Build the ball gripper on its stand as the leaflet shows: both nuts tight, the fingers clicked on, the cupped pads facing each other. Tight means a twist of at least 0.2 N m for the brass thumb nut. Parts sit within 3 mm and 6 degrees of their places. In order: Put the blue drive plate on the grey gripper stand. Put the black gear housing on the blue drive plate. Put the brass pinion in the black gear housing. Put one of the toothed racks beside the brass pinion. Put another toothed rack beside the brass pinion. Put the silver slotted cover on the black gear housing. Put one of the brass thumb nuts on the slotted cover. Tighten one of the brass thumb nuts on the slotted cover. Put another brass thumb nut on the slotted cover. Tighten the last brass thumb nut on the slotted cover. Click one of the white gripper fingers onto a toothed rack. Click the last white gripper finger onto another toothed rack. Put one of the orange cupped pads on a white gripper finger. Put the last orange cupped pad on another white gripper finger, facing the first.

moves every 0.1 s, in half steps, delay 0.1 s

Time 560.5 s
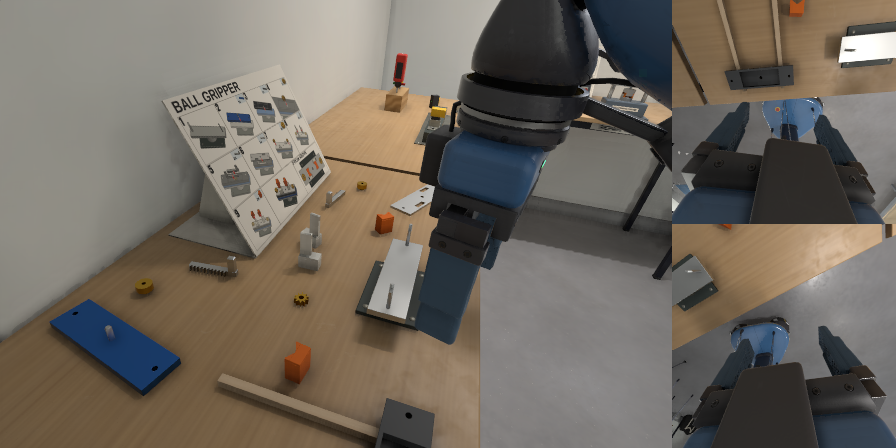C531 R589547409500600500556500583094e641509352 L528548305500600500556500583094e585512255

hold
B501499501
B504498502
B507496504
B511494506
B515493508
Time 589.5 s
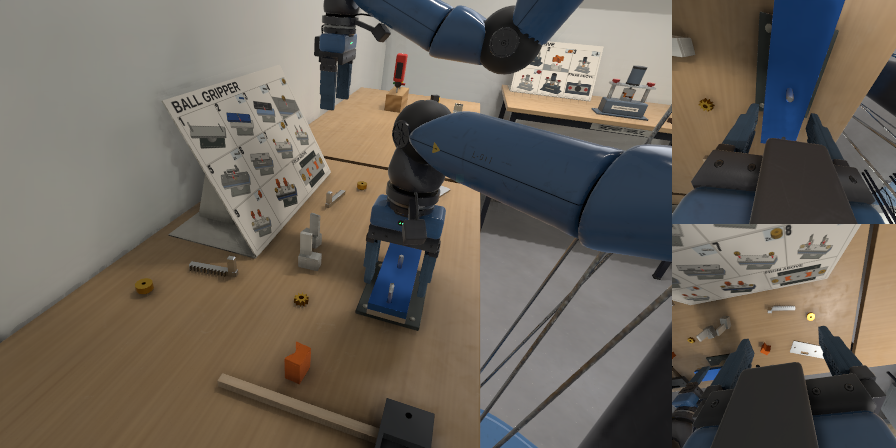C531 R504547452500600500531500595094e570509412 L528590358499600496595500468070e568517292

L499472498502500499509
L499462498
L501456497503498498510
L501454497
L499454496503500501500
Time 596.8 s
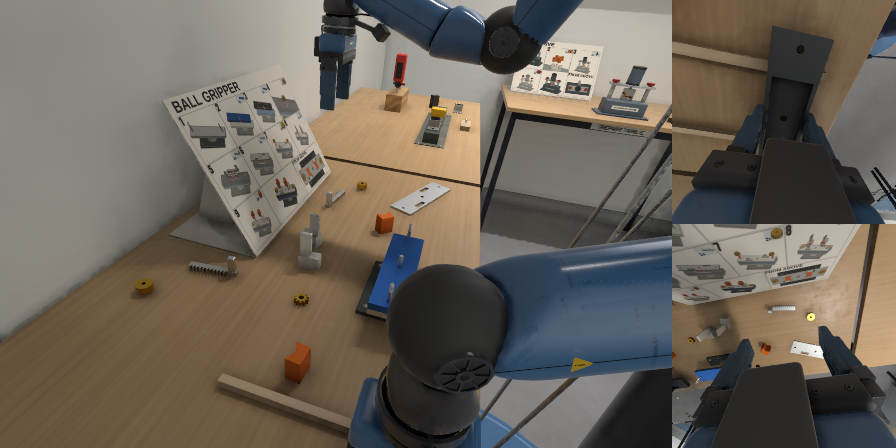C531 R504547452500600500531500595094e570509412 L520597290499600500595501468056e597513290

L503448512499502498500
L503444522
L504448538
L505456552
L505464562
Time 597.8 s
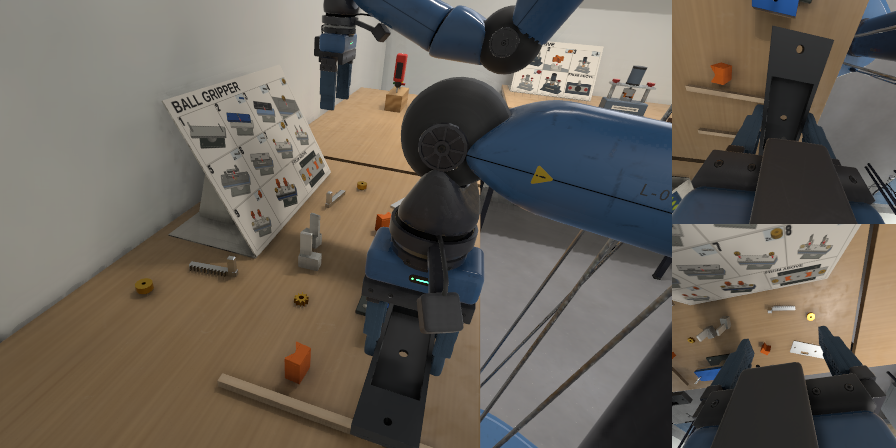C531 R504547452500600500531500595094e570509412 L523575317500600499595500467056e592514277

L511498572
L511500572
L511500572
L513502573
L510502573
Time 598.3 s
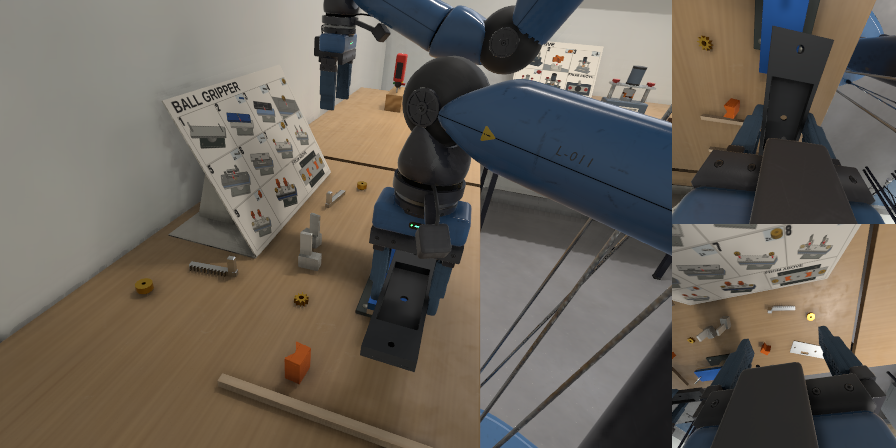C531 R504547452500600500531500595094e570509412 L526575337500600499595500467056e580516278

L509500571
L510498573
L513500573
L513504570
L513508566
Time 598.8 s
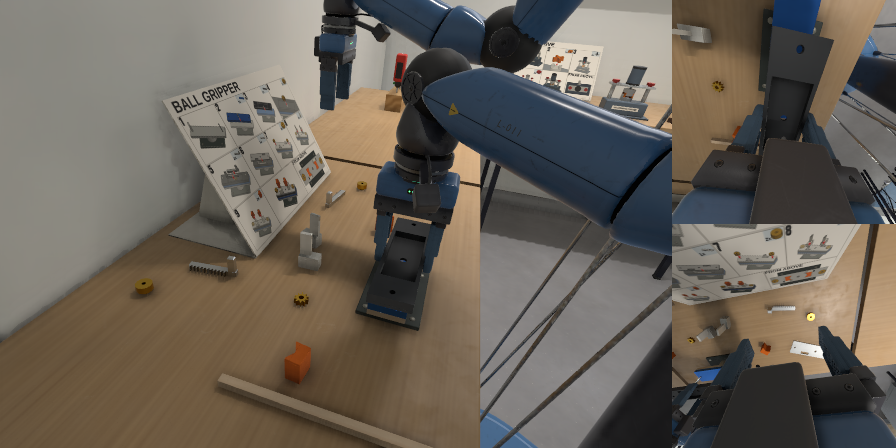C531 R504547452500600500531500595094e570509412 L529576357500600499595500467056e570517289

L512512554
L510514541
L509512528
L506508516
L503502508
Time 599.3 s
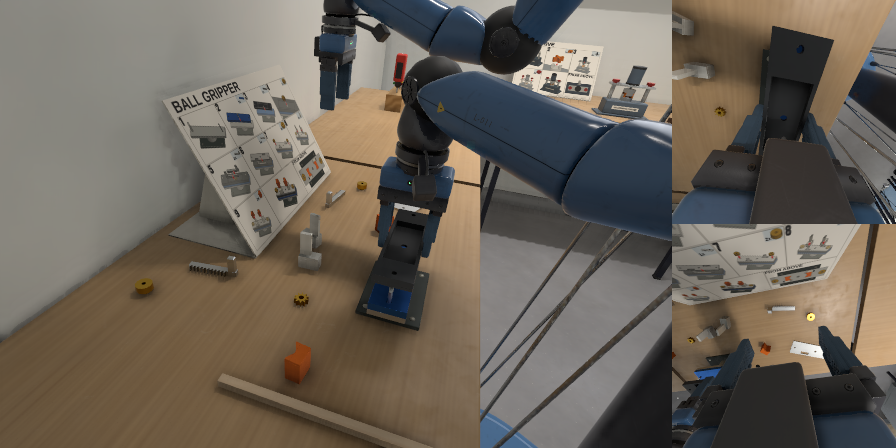C531 R504547452500600500531500595094e570509412 L532580367500600500595500467056e567517296

hold
L500500500
hold
hold
hold
L500498500500498500500
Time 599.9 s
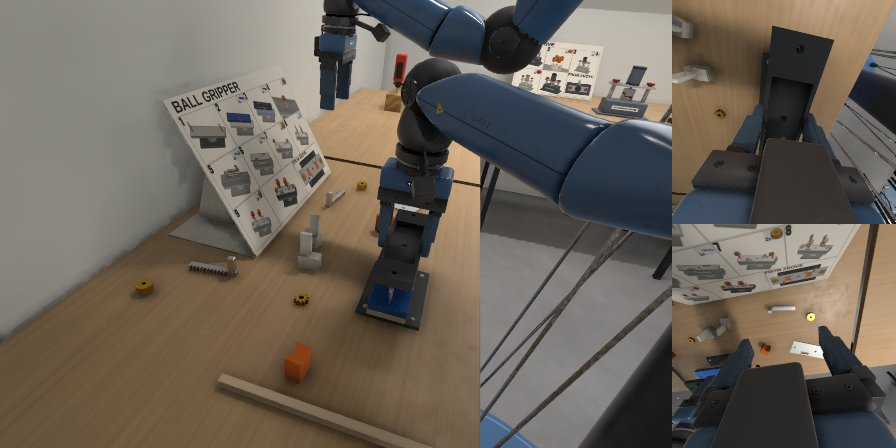C531 R504547452500600500531500595094e570509412 L532580368500600500595500467056e566517296

L499498498500496500500
hold
L500500500
hold
hold
L500498500
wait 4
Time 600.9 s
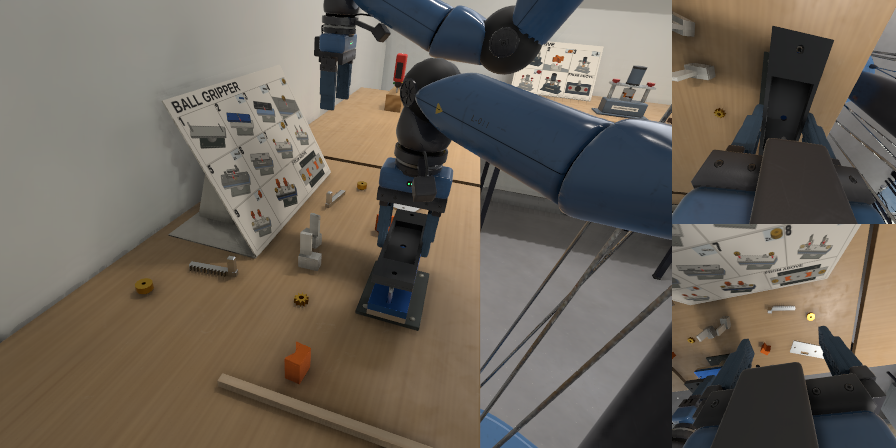C531 R504547452500600500531500595094e570509412 L531580368500600500595500469056e566517296

L500500500500502500500
L500502500
L502502499
L502502499
L500504500
L500504500
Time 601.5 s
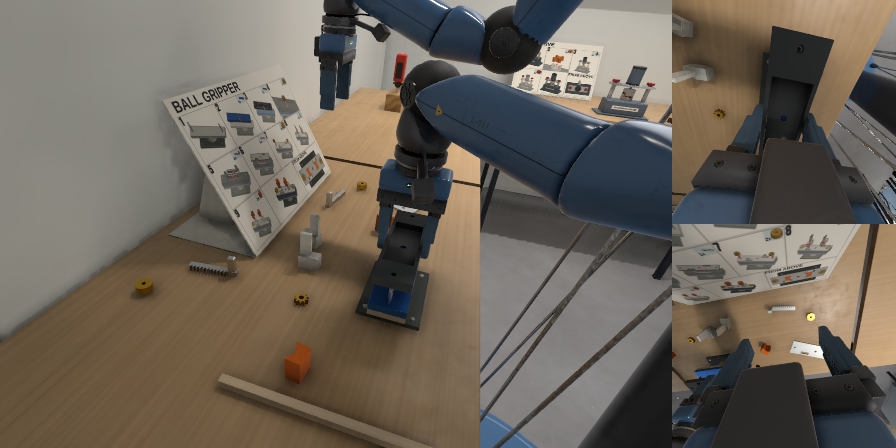C531 R504547452500600500531500595094e570509412 L531581367500600500595500468056e566517296

L500504500
L500506500
L500506500
L500506500
L501506502
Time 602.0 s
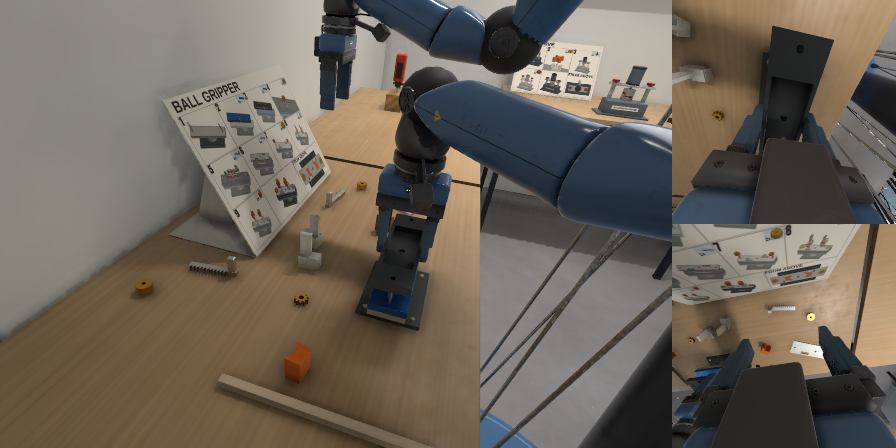C531 R504547452500600500531500595094e570509412 L531583368500600500595500468056e566517296

L501508502
L500508500
L500508500
L500508500
L500498500
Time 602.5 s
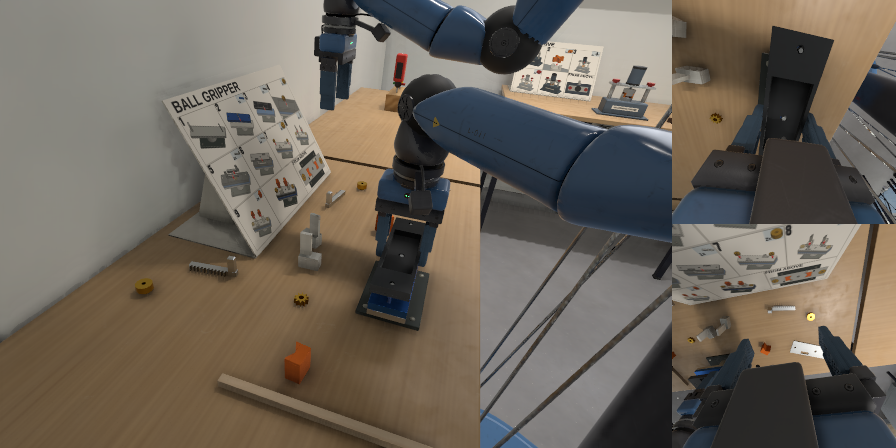C531 R504547452500600500531500595094e570509412 L531585368500600500595500468056e566517297

hold
hold
hold
hold
hold
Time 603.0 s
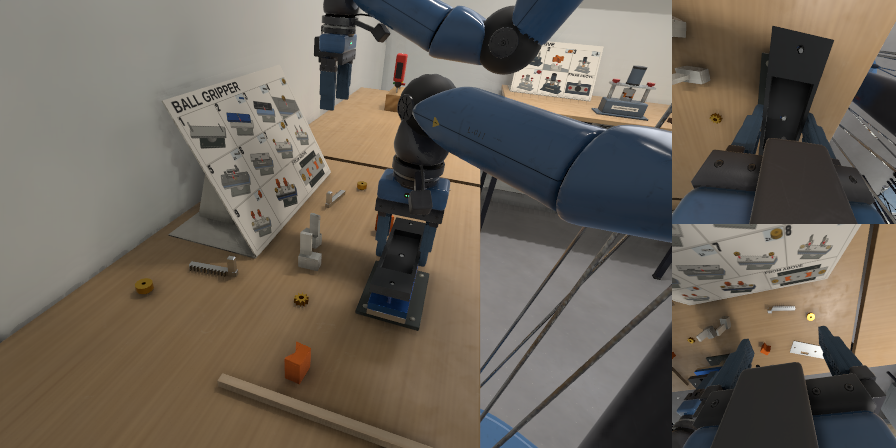C531 R504547452500600500531500595094e570509412 L531584368500600500595500468056e566517297

hold
L501498497
hold
hold
L499500498
L501502497
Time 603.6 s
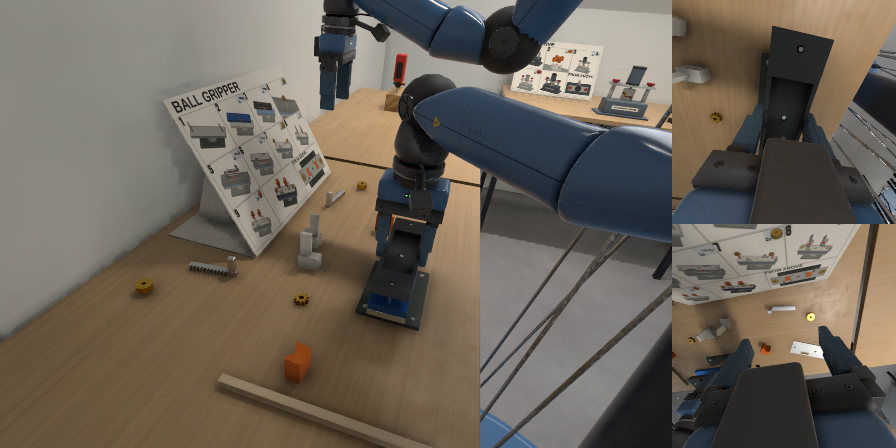C531 R504547452500600500531500595094e570509412 L531584367500600500595500468056e566517296

L501502497
L501506497
L502508499
L500498500
hold
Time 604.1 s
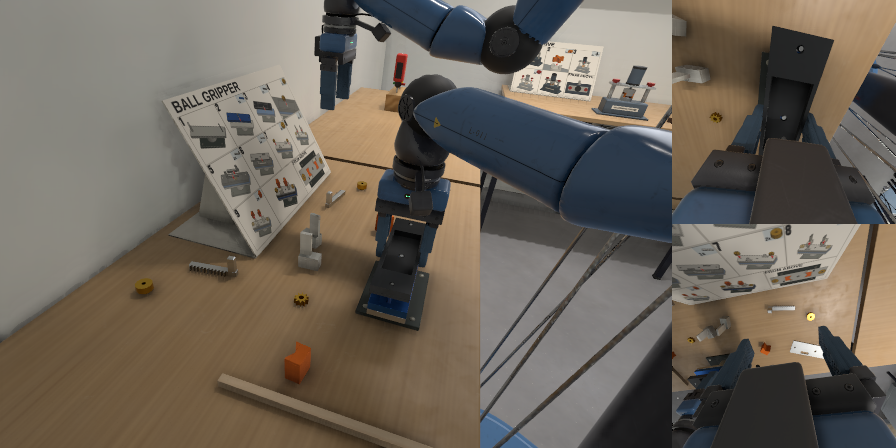C531 R504547452500600500531500595094e570509412 L531585367500600500595500468056e566517296

hold
hold
hold
hold
L502498499
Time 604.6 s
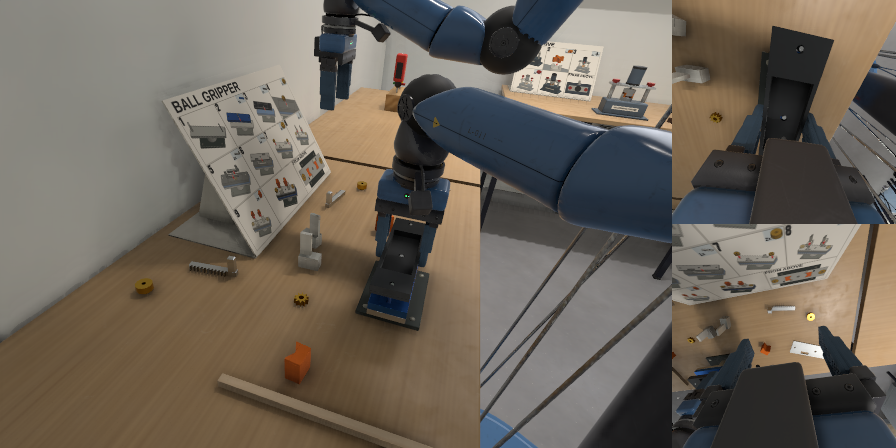C531 R504547452500600500531500595094e570509412 L531584367500600500595500468056e566517296

hold
L502498499
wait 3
L500500500
L500502500
L499504498
L499506498
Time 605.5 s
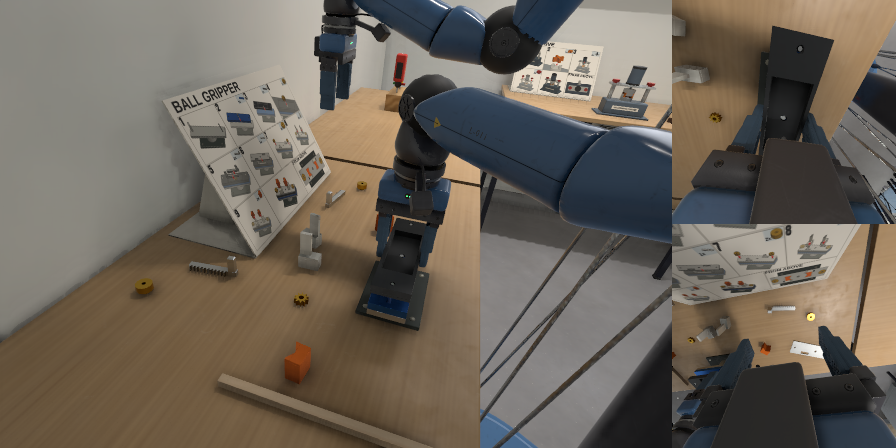C531 R504547452500600500531500595094e570509412 L532585367500600500595500468056e566517296

L500508500
L502508499
L502506499
L500506500
L500506500
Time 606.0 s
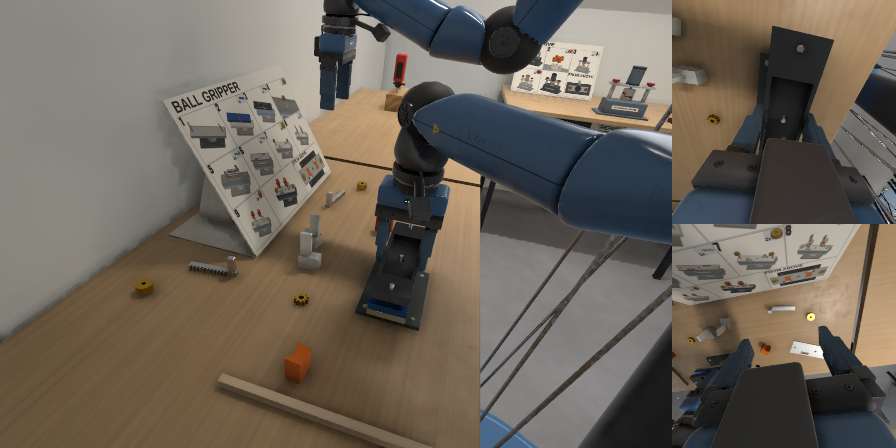C531 R504547452500600500531500595094e570509412 L532587367500600500595500468056e566517296

L500506500
L499504498
L499504498
L502504499
L502504499
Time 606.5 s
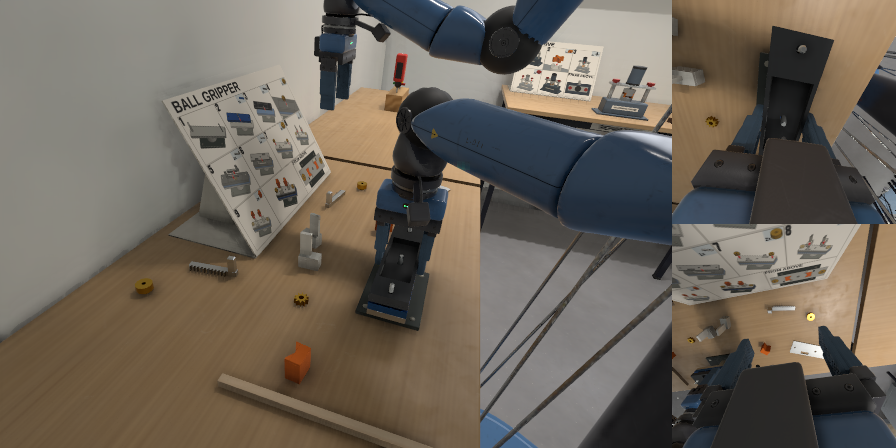C531 R504547452500600500531500595094e570509412 L531589367500600500595500468056e566517297

hold
L500502500
hold
L501504497
hold
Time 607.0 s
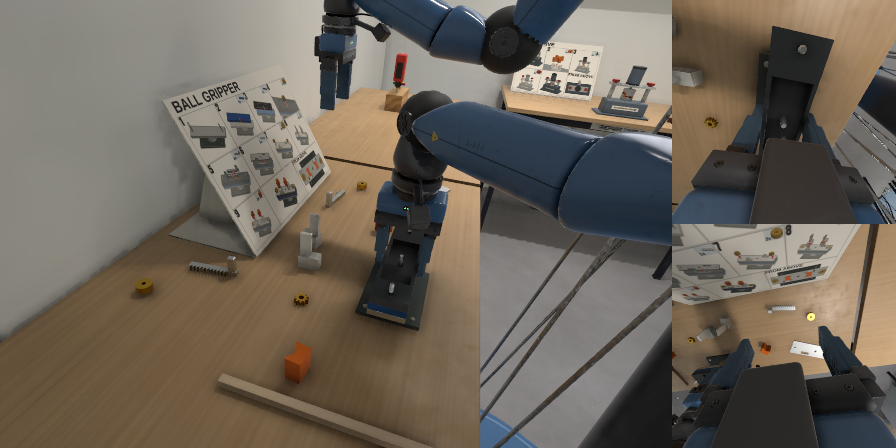C531 R504547452500600500531500595094e570509412 L532589367500600500595500468056e566517297

L499506498
L499508498
L500498500
hold
hold
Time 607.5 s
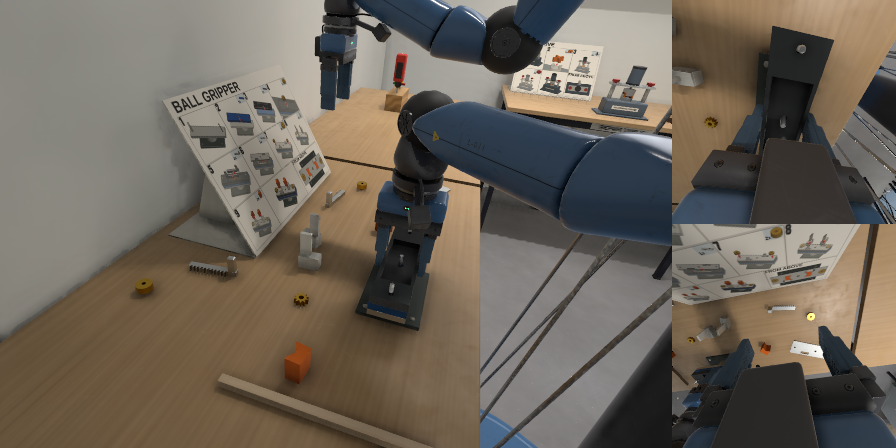C531 R504547452500600500531500595094e570509412 L532589367500600500595500468056e566517297

hold
hold
hold
L500500500500500500515
L500500500500500500512
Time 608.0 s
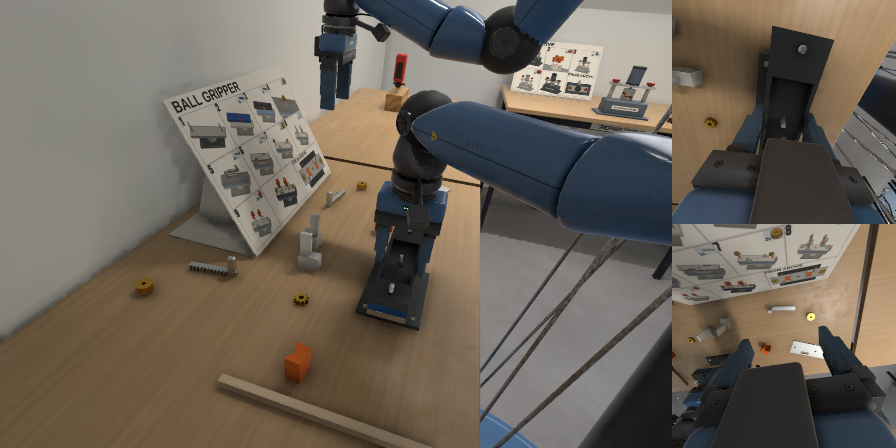C531 R504547452500600500531500595094e570509412 L531589367500600500595500468056e566517297

hold
hold
hold
hold
hold
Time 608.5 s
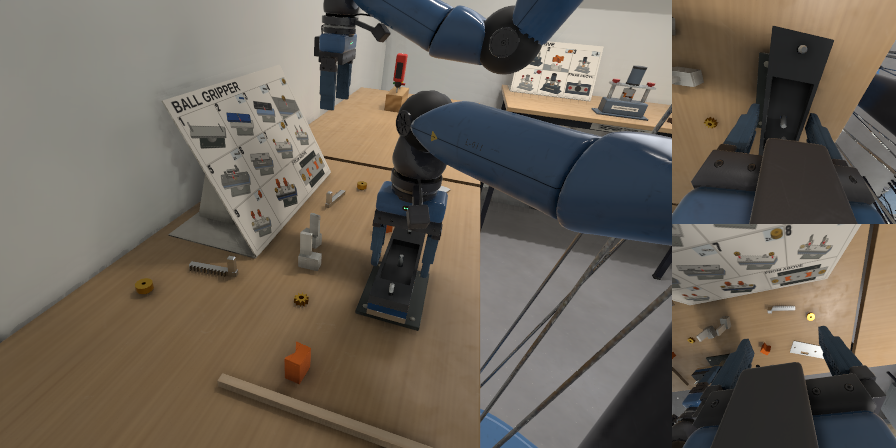C531 R504547452500600500531500595094e570509412 L532589367500600500595500468068e566517297

hold
L499492498
L499484498
L500472500
L500462500500498500500
L499456498500494500500
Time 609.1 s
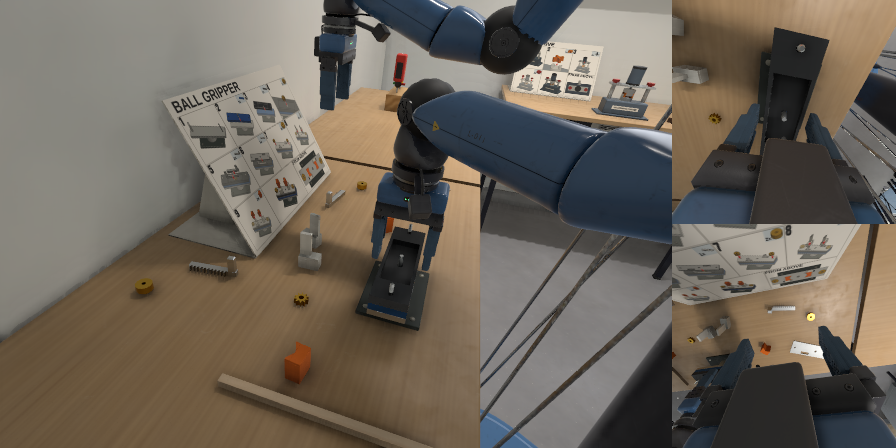C531 R504547452500600500531500595094e570509412 L531583367500600500595500469068e566517296

L493456497500490500497
L484470498500480500500
L474488498498472501500
L469498497498468501497
L469502497500466500497
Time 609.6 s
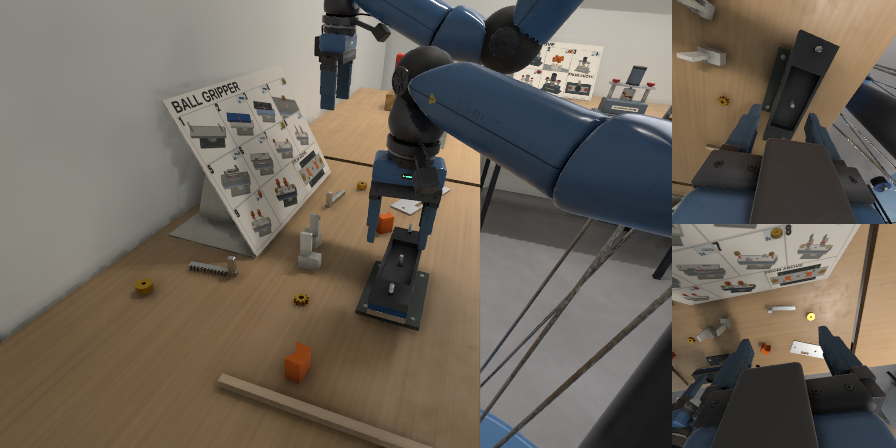C531 R504547452500600500531500595094e570509412 L526577366500600500599500489064e565517297

L469500497500464500500
L470498494500464500500
L471500493500466500500
L470500494501466502497
L469500497501466502500
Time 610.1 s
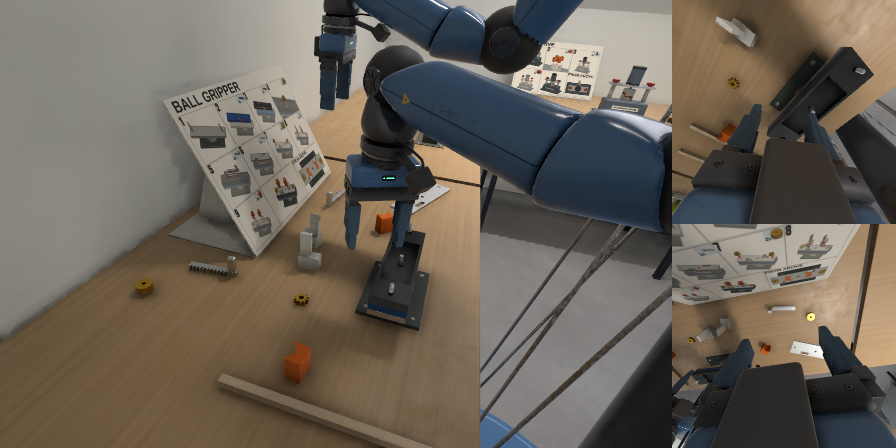C531 R504547452500600500531500595094e570509412 L518577365500600500597500523059e563517299

L469500497500466500500
L471500495500464500500
L470502494500464500495
L470506494500466500500
L470512494500466500497
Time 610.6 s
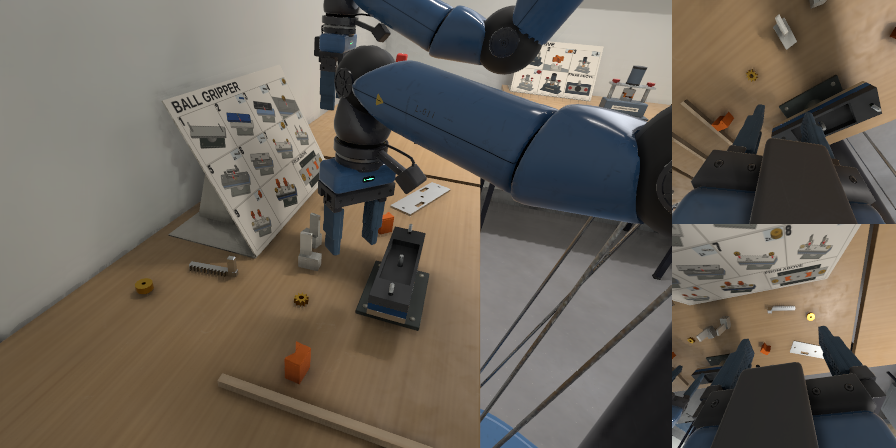C531 R504547452500600500531500595094e570509412 L509578364500600500584500554054e560516302

L468522492498466501500
L468530492498466501497
L468536492500466500500
L467538493501466502497
L467536493501466502500
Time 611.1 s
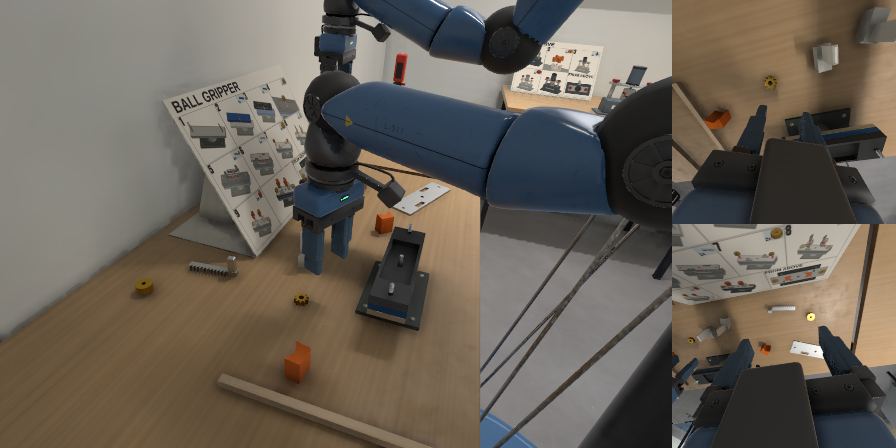C531 R504547452500600500531500595094e570509412 L500587361500600500561500579045e555515305

L468534492500468500500
L474528493500472500500
L479522497501478502497
L486516497501484502500
L492508498500490500500
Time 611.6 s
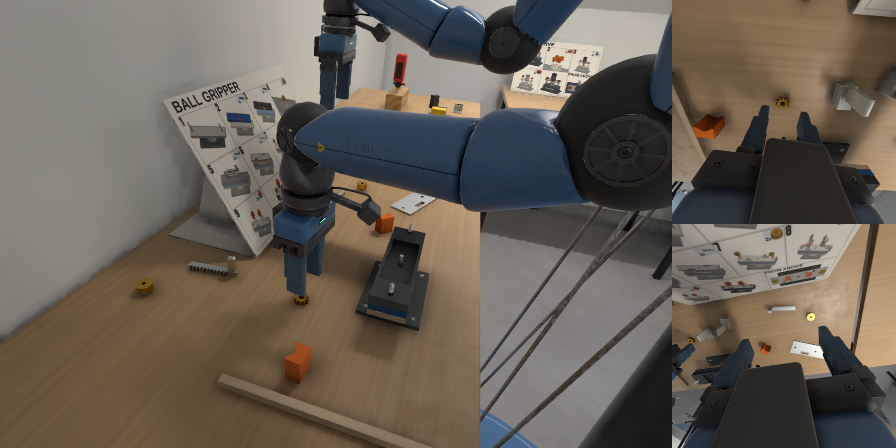C531 R504547452500600500531500595094e570509412 L494594360500600500541500591042e550514308

L496504498
hold
hold
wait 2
L501502502
L500506500
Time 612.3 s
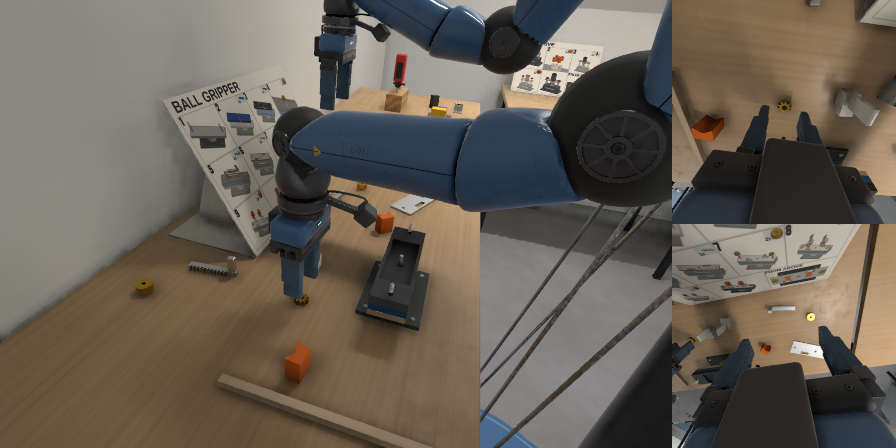C531 R504547452500600500531500595094e570509412 L493595360500600500539500592042e550513308

L500510500
L501516502500500500497
L499522503
L498522501500502500495
L500520500
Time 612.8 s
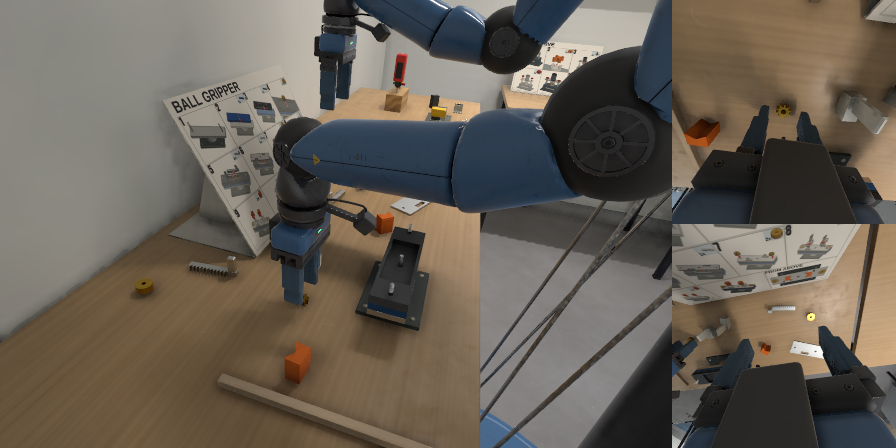C531 R504547452500600500531500595094e570509412 L493599360500600500539500592041e548513310

L502518499
L500514500
L500508500
hold
hold
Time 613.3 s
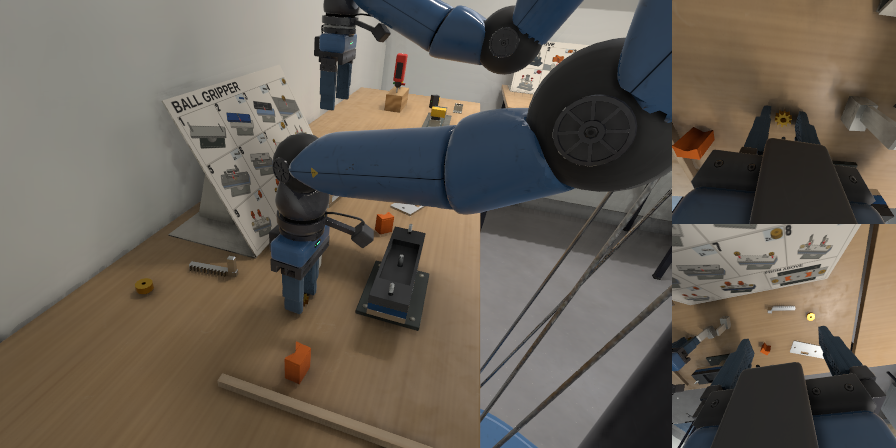C531 R504547452500600500531500595094e570509412 L493603360500600500540500592037e547512311

L500500500500500500463
hold
hold
hold
hold
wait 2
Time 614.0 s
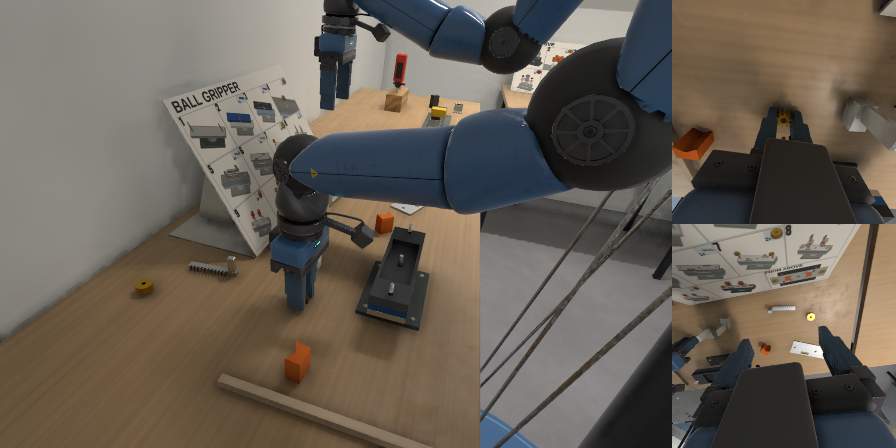C531 R504547452500600500531500595094e570509412 L493603360500600500540500592022e547512311

hold
L502492499
L502484499
L502472499
L503460498500498500500
L504448499
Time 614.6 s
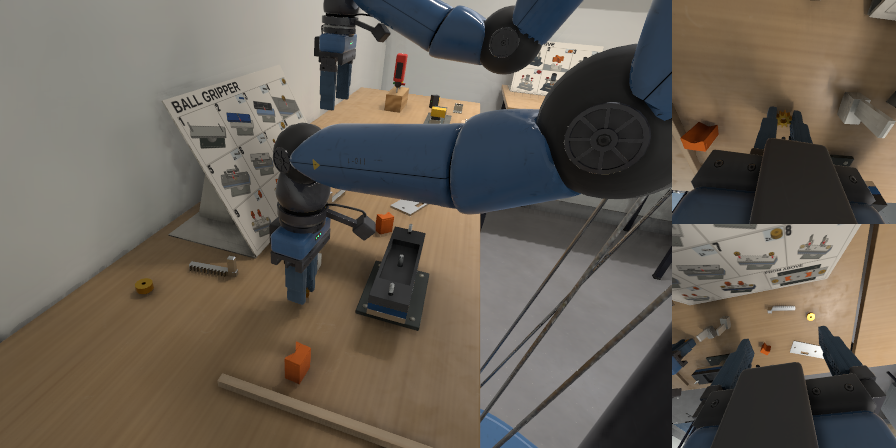C531 R504547452500600500531500595094e570509412 L494597360500600500539500592022e549513309

L507442500
L519444504500498500500
L533450507
L546458508498496501500
L557462510500494500500
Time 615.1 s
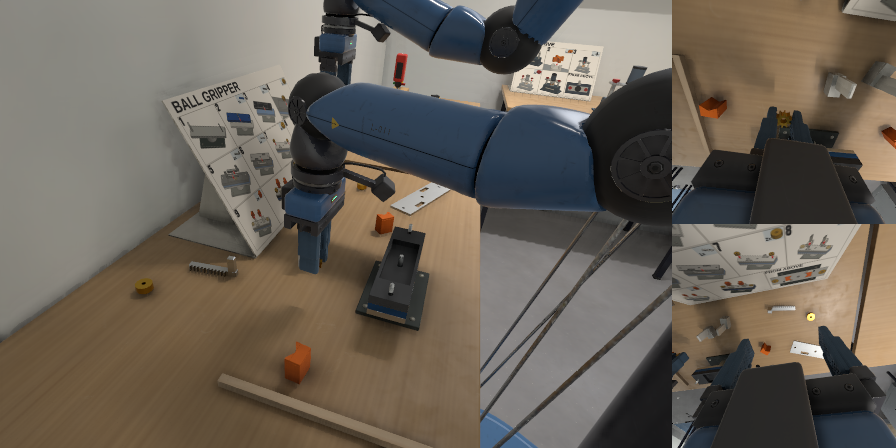C531 R504547452500600500531500595094e570509412 L501583361499600500537500593022e556515304

L563466511
L564470513499496498500
L562474514499494498500
L561480512
L563490511500498500500
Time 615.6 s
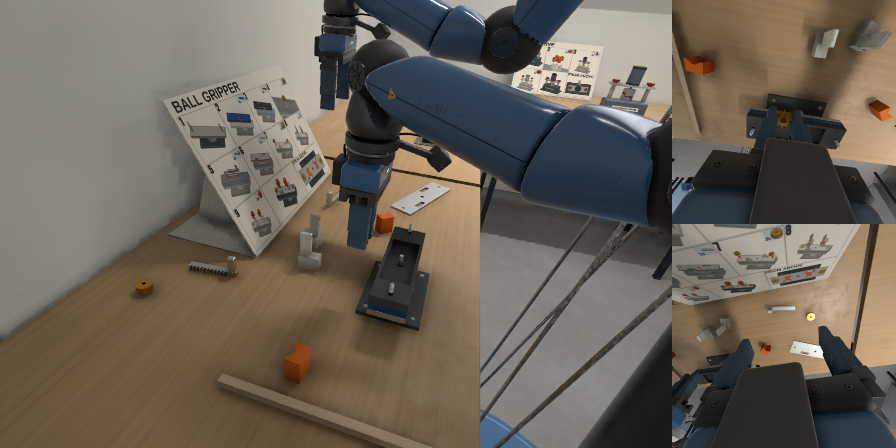C531 R504547452500600500531500595094e570509412 L518575365499600500533500594022e563517299

L563498511500498500500
L554502510
L542502508
L528502506
L517502503
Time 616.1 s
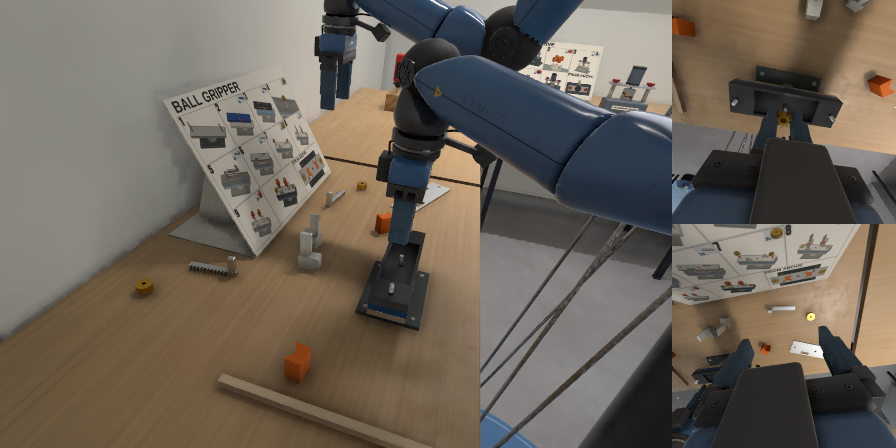C531 R504547452500600500531500595094e570509412 L531575367499600500532501595022e566517296

L507502500
hold
hold
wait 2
L500502500
L500508500
